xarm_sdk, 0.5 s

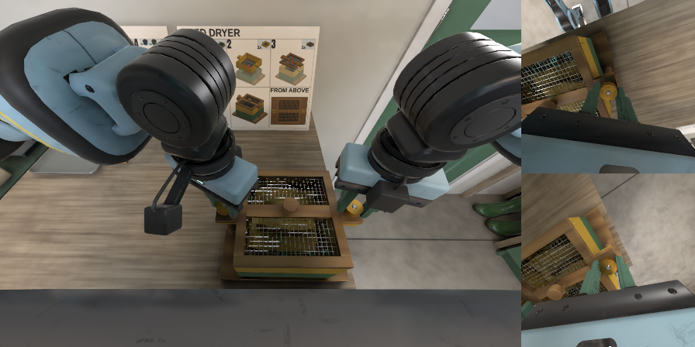R 345 -161 156, -1 0 -100, -28 -96 0, 28. L 349 62 158, 0 0 -100, 52 86 0, 29. Base. Head 0 54. Camera 205 0 449, 59 0 -81, 0 -100 0
right.set_servo_cartesian([345.4, -161.3, 156.1, 179.9, 0.3, -16.0])
right.set_gripper_position(218)
left.set_servo_cartesian([349.4, 62.1, 157.8, 179.9, 0.2, 148.8])
left.set_gripper_position(222)
base.move(0.0, 0.0, 0.0)
head.move(0.1, 54.0)

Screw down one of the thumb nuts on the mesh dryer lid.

right.set_servo_cartesian([345.3, -161.4, 157.0, 179.9, 0.2, -62.4])
right.set_gripper_position(303)
left.set_servo_cartesian([348.8, 61.6, 159.6, 179.9, 0.2, 102.7])
left.set_gripper_position(299)
base.move(0.0, 0.1, 0.0)
